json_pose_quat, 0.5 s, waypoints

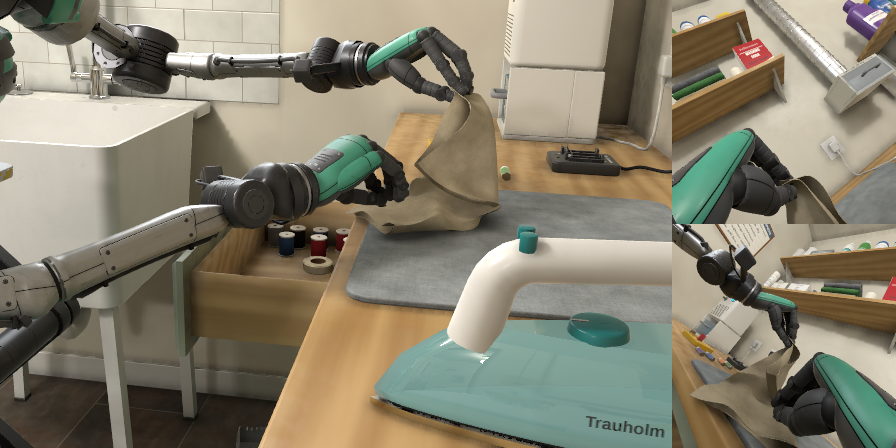R 538 162 229, 53 62 -57, 38 43 82, 0, tips 13 41 125, 22 49 125, 4 50 125, -13 50 122, -28 53 109. L 625 273 347, 79 -33 -52, -47 21 -86, 0, tips 14 -35 125, 17 -49 125, 4 -49 125, -13 -47 121, -28 -49 109. Camera 607 -720 471, -13 94 -31, 99 15 3
{"right": {"position": [0.538, 0.162, 0.229], "rotation": [0.159, 0.309, 0.832, 0.433], "gripper": 0.000, "thumb": [0.013, 0.041, 0.125], "index": [0.022, 0.049, 0.125], "middle": [0.004, 0.050, 0.125], "ring": [-0.013, 0.050, 0.122], "little": [-0.028, 0.053, 0.109]}, "left": {"position": [0.625, 0.273, 0.347], "rotation": [0.272, -0.479, 0.727, -0.409], "gripper": 0.000, "thumb": [0.014, -0.035, 0.125], "index": [0.017, -0.049, 0.125], "middle": [0.004, -0.049, 0.125], "ring": [-0.013, -0.047, 0.121], "little": [-0.028, -0.049, 0.109]}}

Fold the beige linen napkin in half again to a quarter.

{"right": {"position": [0.554, 0.196, 0.240], "rotation": [0.177, 0.298, 0.802, 0.486], "gripper": 0.030, "thumb": [0.014, 0.024, 0.124], "index": [0.022, 0.071, 0.127], "middle": [0.004, 0.068, 0.125], "ring": [-0.013, 0.068, 0.121], "little": [-0.028, 0.070, 0.110]}, "left": {"thumb": [0.017, -0.063, 0.114], "index": [0.020, -0.036, 0.120], "middle": [0.005, -0.043, 0.122], "ring": [-0.013, -0.047, 0.122], "little": [-0.028, -0.050, 0.109]}}
